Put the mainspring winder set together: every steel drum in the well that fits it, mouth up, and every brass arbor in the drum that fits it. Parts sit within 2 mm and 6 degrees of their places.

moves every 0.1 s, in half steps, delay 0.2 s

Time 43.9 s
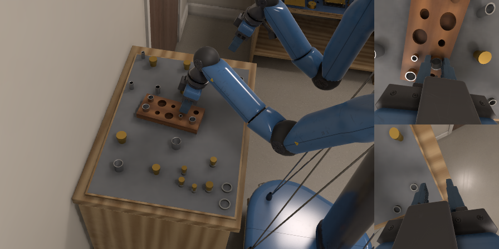C552 R552744535468594513539500592040e625736491 L509759472477597505521499598025e578722415

L500500500500500500514
L500500500499500498506
hold
L500500500500500500500
L498486496
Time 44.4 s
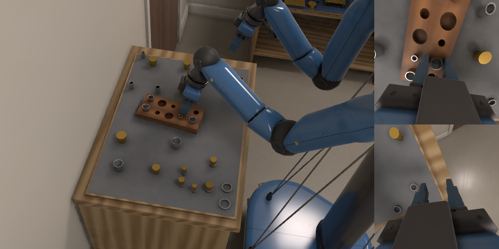C552 R552744535468594513539500592040e625736491 L509759472477597505521500598038e578722415

L495460494
L479454475500502500500
L454468447500506500500
L436486429500508500510
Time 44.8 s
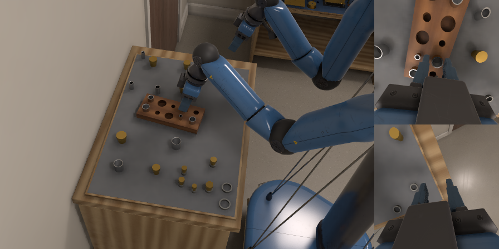C552 R552744535468594513539500592040e625736491 L507754471477597506521499598031e577721415

L430496421500510500500
L429500419500510500500
L430498421498510501500
L433498422498512501500
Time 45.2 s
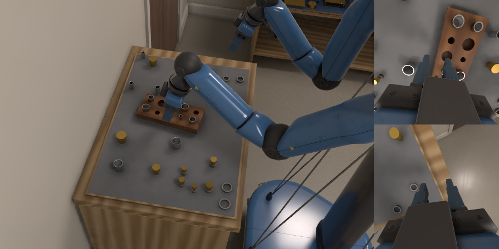C552 R552744535468594513539500592040e625736491 L491751453478597507528499596039e569720409

L433500422500512500500
L430498421501512502500
L432500420501510502500
L434502423500510500500
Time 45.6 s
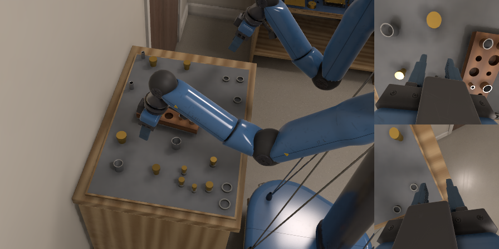C552 R552744535468594513539500592040e625736491 L478751438478597509536499593041e562717404

L437504426498510501500
L448510439499510503500
L464522458499510503500
L480522477500506500500
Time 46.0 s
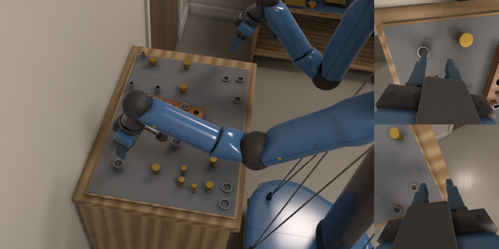C552 R552744535468594513539500592040e625736491 L462753420479597511544500590041e551711396

L494510492500502500500
hold
hold
hold
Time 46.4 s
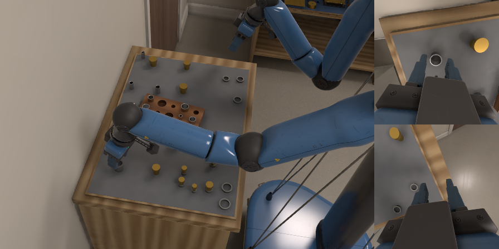C552 R552744535468594513539500592040e625736491 L459756417479597512547500588041e550709394

L500500500
L499502498
L499514498
L498528501
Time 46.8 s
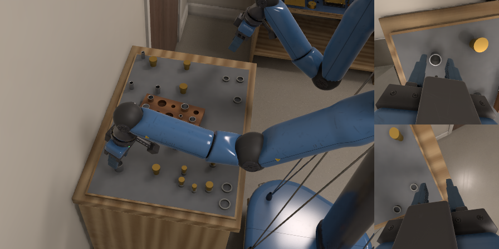C552 R552744535468594513539500592040e625736491 L459756417479597511547500588041e550709394

L500530500
L500524500
L500514500
hold
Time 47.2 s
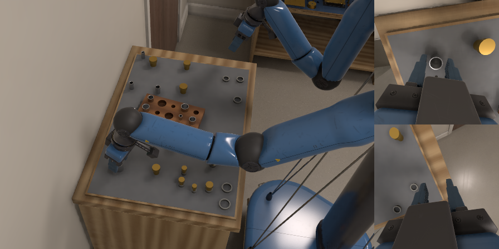C552 R552744535468594513539500592040e625736491 L459761417479597511547500588041e550709394

hold
L502498499500500500479
hold
L500500500
hold
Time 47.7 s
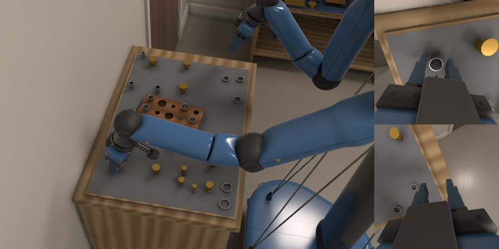C552 R552744535468594513539500592040e625736491 L459762417479597511547500588040e550710394

hold
hold
L500496500
L501478502500500500490
L505458506
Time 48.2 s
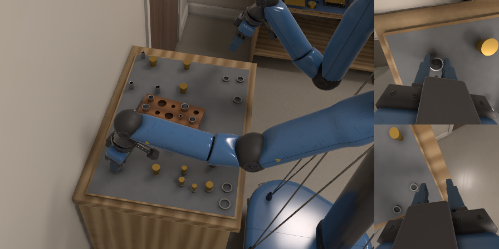C552 R552744535468594513539500592040e625736491 L459762417479597511547500588027e550710394

L518444522501500502500
L532444542501498502500
L545460560501498502500
L556478573502498504500
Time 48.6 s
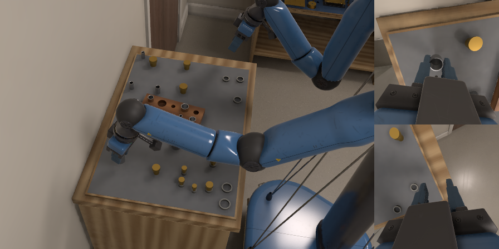C552 R552744535469594513539500592040e625736491 L462753421478597512547500588027e551710395

L558492578502496504500
L559498580502496504500
L559500580502498504500
L561500579502498504500
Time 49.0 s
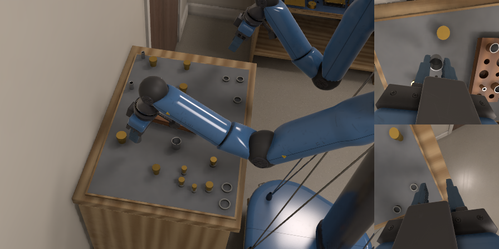C552 R552744535469594513539500592040e625736491 L474748437475596512545500590027e559715401

L561500579502498504500
L558502576502498504500
L550508567504498503500
L540516554503498501500
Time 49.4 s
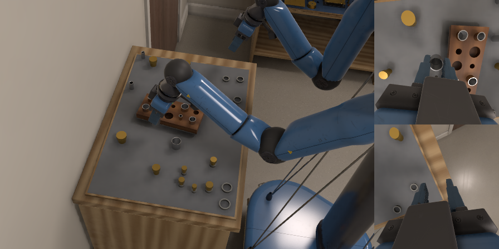C552 R552744535469594513539500592040e625736491 L487749454472595513543501590027e568720407

L527522536501498502500
L516526519502498504500
L507518505
hold
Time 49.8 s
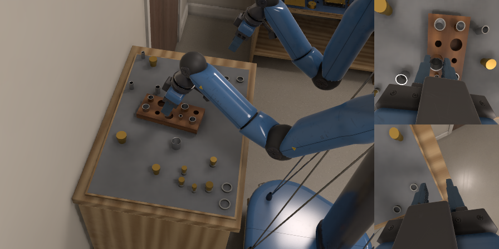C552 R552744535468594513539500592040e625736491 L495753465470594513541501591027e573721411

L500500500
hold
hold
hold
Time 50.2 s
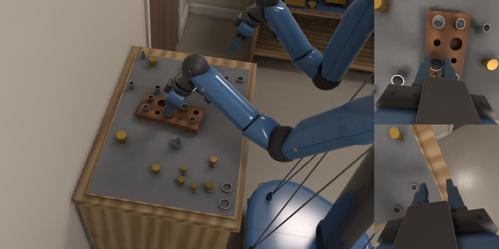C552 R552744535468594513539500592040e625736491 L496754465469594514541500591027e575722410

hold
L500504500
L500508500
L502508499499500498500
L504504498
L502502499501500497500
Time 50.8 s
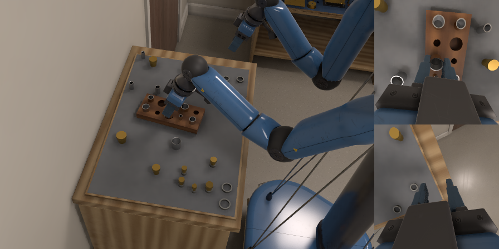C552 R552744535468594513539500592040e625736491 L496755465469594514541500591027e575722410

L498502501499498494500
L498504501497488495500
L498508501497478495500
L500512500496474493500
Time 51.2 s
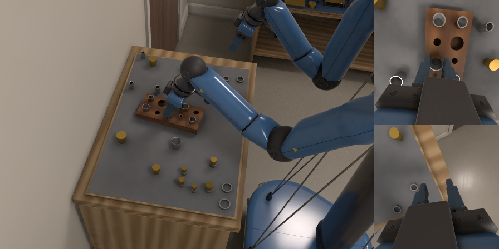C552 R552744535468594513539500592040e625736491 L496756465472595512539499592027e573721411

L500514500497474490500
L497508499498484492500
L499502498
hold
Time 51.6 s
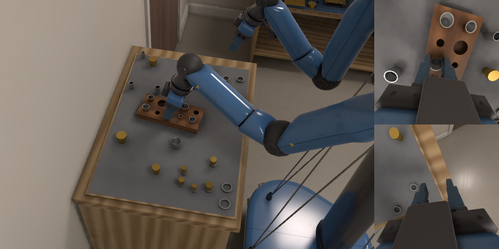C552 R552744535468594513539500592040e625736491 L495759465476597506523500597027e571719413

hold
L500500500500500500514
L500500500500500500506
hold
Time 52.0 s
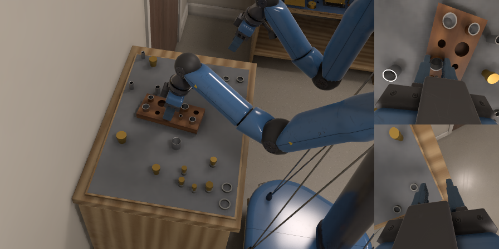C552 R552744535468594513539500592040e625736491 L495759465477597505521500598027e571719414

hold
hold
hold
hold
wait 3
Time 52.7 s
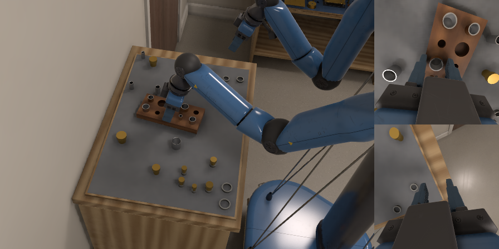C552 R552744535468594513539500592040e625736491 L495759465477597505521500598041e571719414

L500496500
L502474495
L505452484
L512458452500508500500
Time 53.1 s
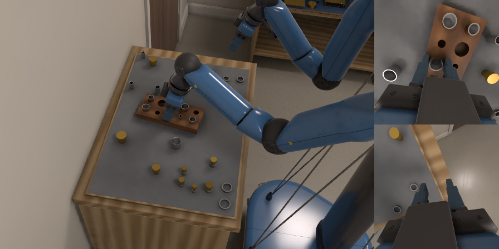C552 R552744535468594513539500592040e625736491 L495758465477597505521500598033e571719414

L521478421500518500510
L525496405500524500500
L525506410500528500500
L518520433498526501500
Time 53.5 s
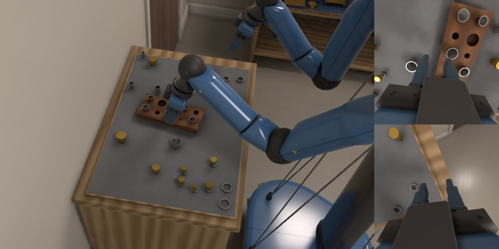C552 R552744535468594513539500592040e625736491 L499751450477597508532500595037e575724405

L511528459498522501500
L506520479499512498500
L502506495499504498500
hold
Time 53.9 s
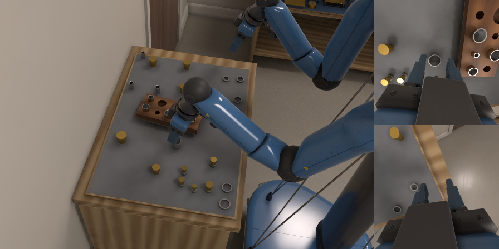C552 R552744535468594513539500592040e625736491 L502755439479597512547500588043e580728398

L500500500
L502502499
L502516499
L500530500
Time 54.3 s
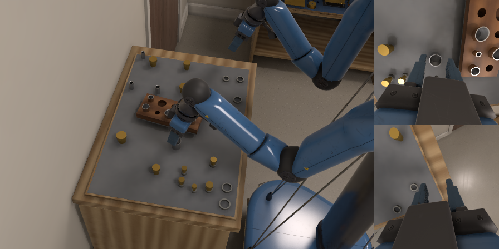C552 R552744535468594513539500592040e625736491 L502756439479597511547500588043e580728398

L500530500
L500524500
L502514499
hold
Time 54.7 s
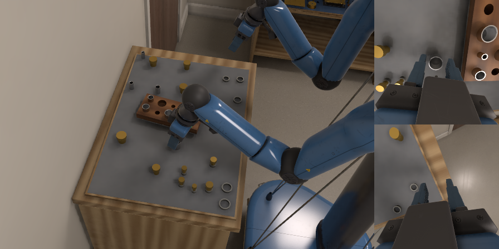C552 R552744535468594513539500592040e625736491 L502761439479597511547500588043e581729397

hold
L500500500500500500479
L500500500
hold
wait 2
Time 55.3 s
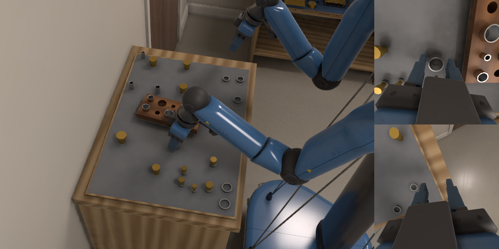C552 R552744535468594513539500592040e625736491 L502762439479597511547500588043e582729397

hold
L500496500
L501476502
L497454508501500502490
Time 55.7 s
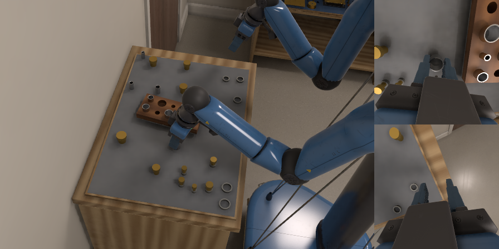C552 R552744535468594513539500592040e625736491 L502762439479597511547500588029e582729397

L489444532501498502500
L481444556501496502500
L474460579502496504500
L470480593503498505500
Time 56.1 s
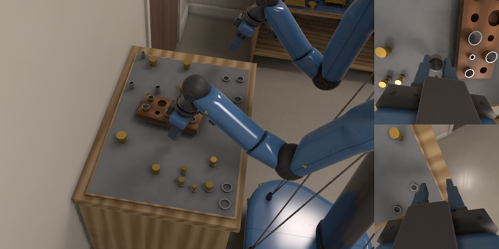C552 R552744535468594513539500592040e625736491 L500753444478597512546500589029e579727400

L468492598503498505500
L468498598503496505500
L472506587504496507500
L477514571504496507500
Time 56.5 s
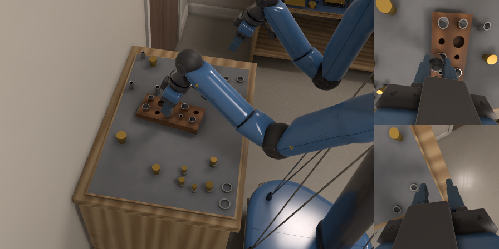C552 R552744535469594513539500592040e625736491 L493749467474596512543500590029e569717414

L484522545503496505500
L492526524503498505500
L497518508
L501506502
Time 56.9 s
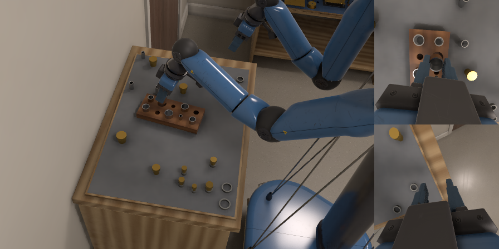C552 R552744535468594513539500592040e625736491 L490752478470595513541501591029e567713420

L500500500
hold
hold
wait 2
L502504499
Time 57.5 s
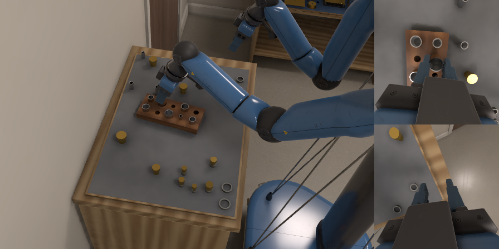C552 R552744535468594513539500592040e625736491 L489754479469594513541500591029e567714420

L502508499
L502508499
L502506499
L502504499500500496500
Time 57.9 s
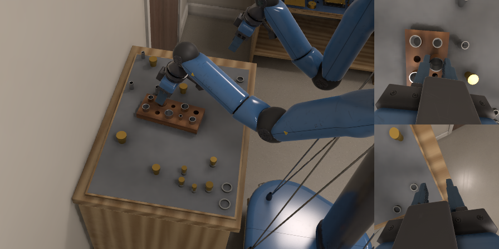C552 R552744535468594513539500592040e625736491 L489755479469594513541500591029e567714420

L500504500499498494500
L500504500497488495500
L500506500498478496500
L500510500498472492500
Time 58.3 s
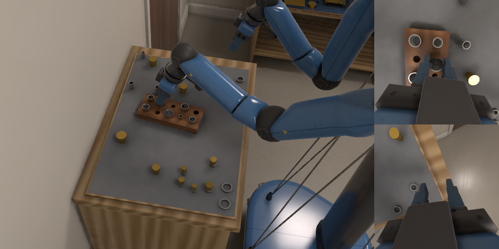C552 R552744535468594513539500592040e625736491 L489757479472595511537500593029e566712421

L497514499497474490500
L499510498496484493500
L500502500
L500500500500500500500
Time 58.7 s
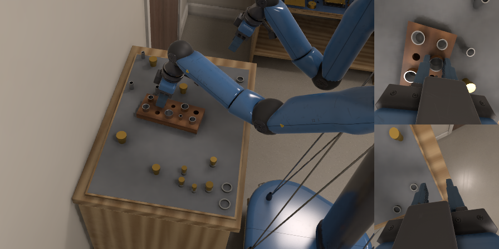C552 R552744535468594513539500592040e625736491 L489759479476597505521500598029e564709423

hold
L502500499500500500515
L502500499500500500507
hold
hold
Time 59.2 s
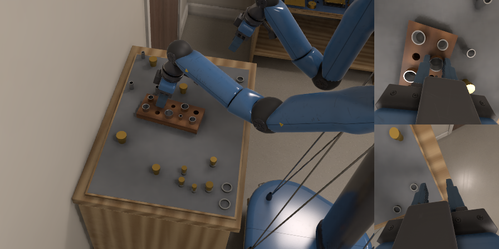C552 R552744535468594513539500592040e625736491 L489759479476597505520500598029e563709423

L500498500
hold
R496500500500500500487 L500494500
R470502502 L498472496
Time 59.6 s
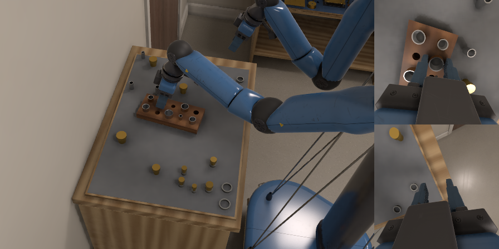C552 R552744535468594513539500592040e625736491 L489759478476597505520500598036e564709423

R440504505499502498500 L497450486
R414506506498504496500 L491454453
R399508507 L485470418501498502505
R392508506499502498500 L482482400502498504500
